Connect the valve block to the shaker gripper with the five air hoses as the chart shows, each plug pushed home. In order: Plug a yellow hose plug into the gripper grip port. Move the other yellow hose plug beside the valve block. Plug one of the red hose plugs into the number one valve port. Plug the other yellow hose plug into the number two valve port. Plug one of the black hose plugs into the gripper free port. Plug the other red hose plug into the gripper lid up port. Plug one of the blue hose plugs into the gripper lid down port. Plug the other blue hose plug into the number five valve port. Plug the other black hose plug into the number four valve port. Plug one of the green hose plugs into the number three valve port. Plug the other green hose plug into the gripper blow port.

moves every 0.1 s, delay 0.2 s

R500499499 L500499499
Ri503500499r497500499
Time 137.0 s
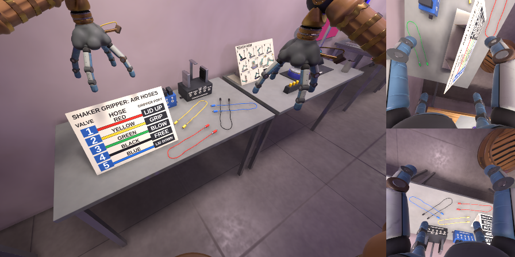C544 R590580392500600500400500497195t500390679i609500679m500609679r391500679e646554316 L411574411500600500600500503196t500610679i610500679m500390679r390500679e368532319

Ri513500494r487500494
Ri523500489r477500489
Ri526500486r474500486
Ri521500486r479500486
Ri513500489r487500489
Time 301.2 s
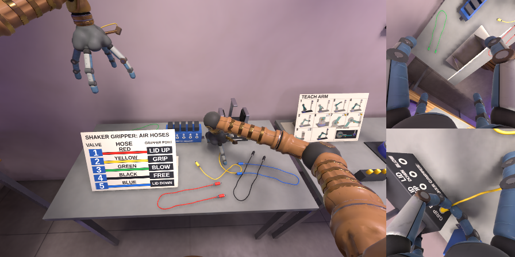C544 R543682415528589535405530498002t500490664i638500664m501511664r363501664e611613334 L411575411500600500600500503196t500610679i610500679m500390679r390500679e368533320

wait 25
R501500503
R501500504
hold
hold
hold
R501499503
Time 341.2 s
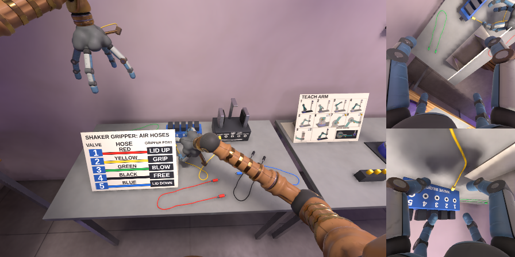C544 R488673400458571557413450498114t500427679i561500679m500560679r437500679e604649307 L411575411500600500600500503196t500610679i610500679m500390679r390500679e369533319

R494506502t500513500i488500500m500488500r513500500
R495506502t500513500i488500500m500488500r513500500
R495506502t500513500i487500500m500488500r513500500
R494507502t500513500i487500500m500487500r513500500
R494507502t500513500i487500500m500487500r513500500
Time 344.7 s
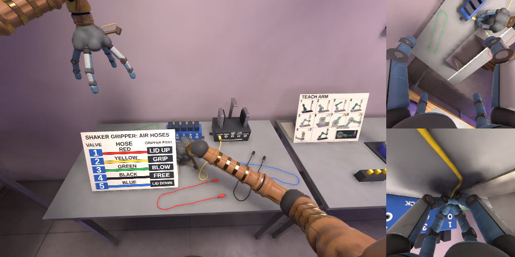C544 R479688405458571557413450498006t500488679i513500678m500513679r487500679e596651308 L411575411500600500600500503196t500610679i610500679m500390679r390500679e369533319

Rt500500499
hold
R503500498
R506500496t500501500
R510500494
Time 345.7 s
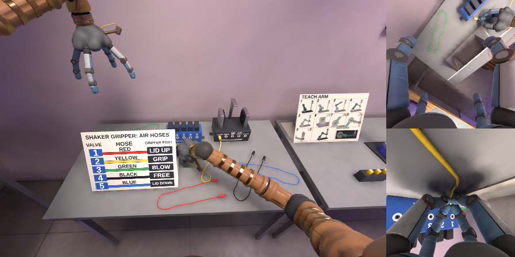C544 R484688402458571557413450498006t500488679i513500678m500513679r487500679e600653304 L411575411500600500600500503196t500610679i610500679m500390679r390500679e369533319

R514500492
R514500493
R514500492
R514500492
R514500492t500499501
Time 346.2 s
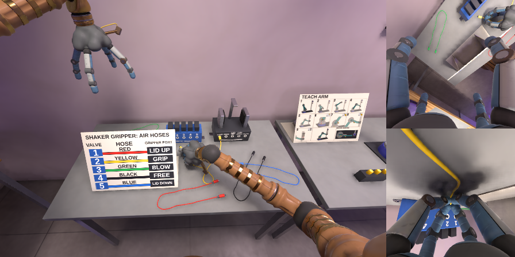C544 R492688398458570557413450497006t500488679i513500678m500513679r487500679e606654298 L411575411500600500600500503196t500610679i610500679m500390679r390500679e369533320

R514500492
R514500492
R514500493
R514500493
R514500492
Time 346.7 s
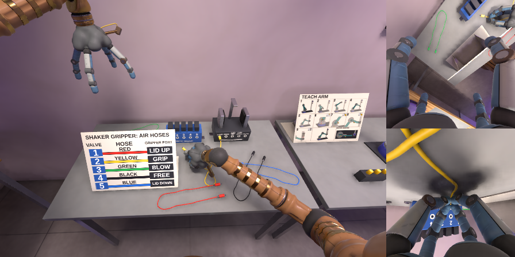C544 R499688394458570557414450497005t500488679i513500679m500513679r487500679e612655292 L411575411500600500600500503196t500610679i610500679m500390679r390500679e369533320

R514500492
R513500493i499500500
R510500495
R505500496t500498500r501500500
R503500498
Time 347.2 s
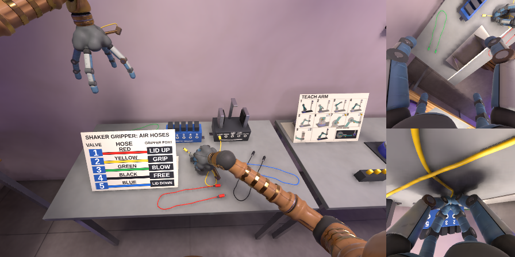C544 R506688390458570557413450498005t500488679i513500679m500513679r487500679e617654286 L411575411500600500600500503196t500610679i610500679m500390679r390500679e369533320

R501500499t500498501
hold
hold
R501499499
Re491509494
Re482517487
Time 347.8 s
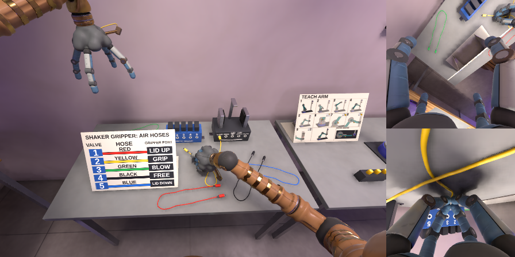C544 R508688389458571557413450498006t500488679i513500679m500513679r487500679e618654285 L411575411500600500600500503196t500610679i610500679m500390679r390500679e369533320

Re479518485
R500500499e477517485
Re476517486
Rt500499500e476516486
Re475515486
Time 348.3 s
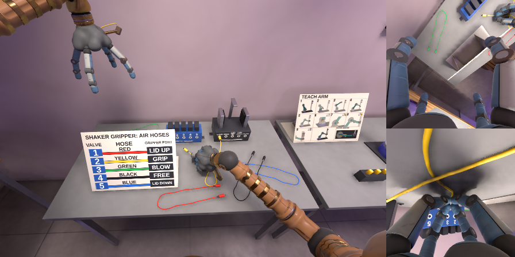C544 R508688389458571556413450498007t500487679i513500679m500513679r487500679e608663276 L411575411500600500600500503196t500610679i610500679m500390679r390500679e369533320

Re474514487
Re473513487
Re472512488
Rt500500501e471511488
Re471511489
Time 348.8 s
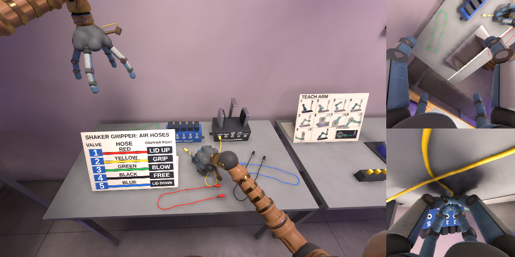C544 R508688389457571556413450497007t500487679i513500679m500513679r487500679e597670269 L411575411500600500600500503196t500610679i610500679m500390679r390500679e369533320

Re471509490
Re470508490
Re470507491
Rt500500499e470506492
Re472504493
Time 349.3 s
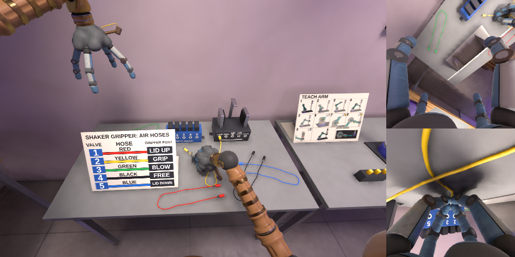C544 R508688389457571556413450497006t500488679i513500679m500513679r487500679e582675262 L411575411500600500600500503196t500610679i610500679m500390679r390500679e369533320

Re474502494
Re478502495
Re484501497
Re490500499
Re495500500
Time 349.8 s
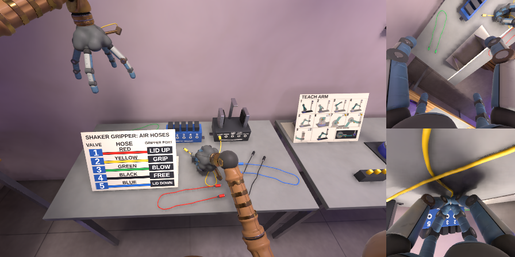C544 R508688389457571556413450498007t500487679i513500679m500513679r487500679e566678257 L411575411500600500600500503196t500610679i610500679m500390679r390500679e369533320

R501497498500501500500t500496500i504500500m500503500r496500500e500500502
R501490497500503500500t500489500i509500500m500509500r491500500
R502484495500506500500t500485500i514500500m500514500r486500500
R505481494500509500500t500489500r488500500
R505482492500512500500t500495500
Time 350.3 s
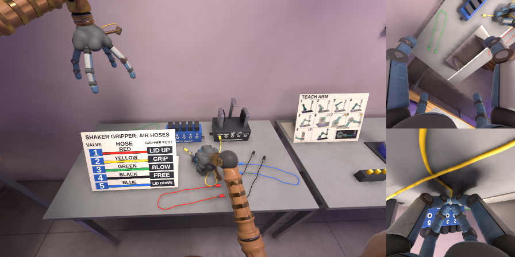C544 R508685389460571558413450501019t500480679i518500679m500518679r482500679e561678255 L411575411500600500600500503196t500610679i610500679m500390679r390500679e369533320

R506486491500514500500m500503500
R507489490500516500500
R509490489500516500500e468498482
R511492488500516500500
R512494487500517499500
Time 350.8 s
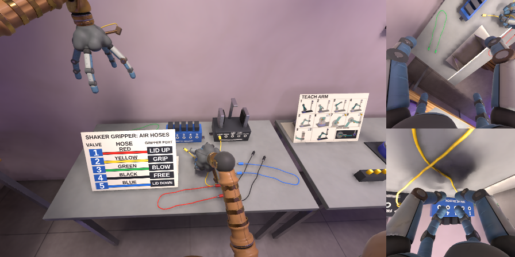C544 R511678386473571565416450520036t500472679i527500679m500527679r472500679e552678250 L411575411500600500600500503196t500610679i610500679m500390679r390500679e369533320

R512495487500517499500
R512495487500517499500
R513495487500517499500
R512496487500516499500e476492485
R511497487501516500500
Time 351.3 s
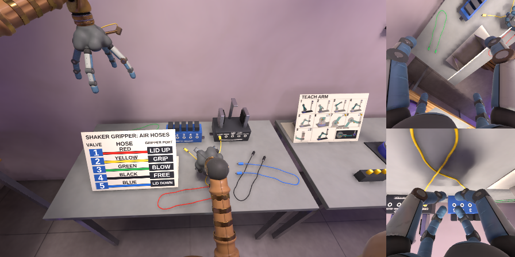C544 R518674379494571570426450545036t500472679i527500679m500528679r472500679e534675240 L411575411500600500600500503196t500610679i610500679m500390679r390500679e369533320

R511498487501517500500e468488485
R510499487500517499500
R508499488500516499500e474488492
R507500489500516499500
R507500489500517500500
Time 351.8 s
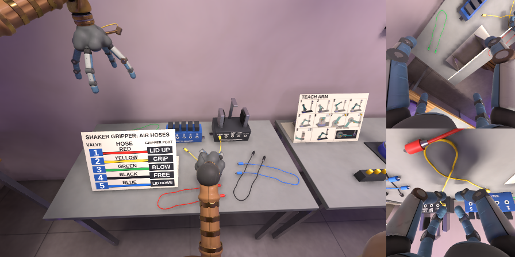C544 R525673373516571569443450565036t500472679i527500679m500528679r472500679e520669231 L412575411500600500600500503196t500610679i610500679m500390679r390500679e369533320

R506499489500517500500
R505499489500516499500
R506500488500516499500
R505500488500516500500
R504500488500516500500
